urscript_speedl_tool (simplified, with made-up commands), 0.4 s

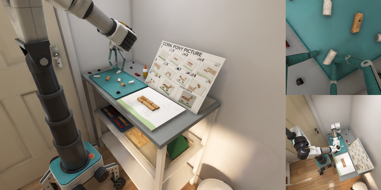R -196 487 1122, 0 100 -1, -91 0 40, 33, tips 0 -46 200, 9 6 200, -9 6 200. Base. Camera 532, 0 55 84, 100 0 0

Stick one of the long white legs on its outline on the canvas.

speedl(in_tool([-0.002, 0.004, 0.015, 0.00, 0.00, 0.00]), a=5)
rq_move(207)
set_thumb([0.000, 0.000, 0.000])
set_index([0.000, 0.000, 0.000])
set_middle([0.000, 0.000, 0.000])
set_base([0.000, 0.000, 0.000])
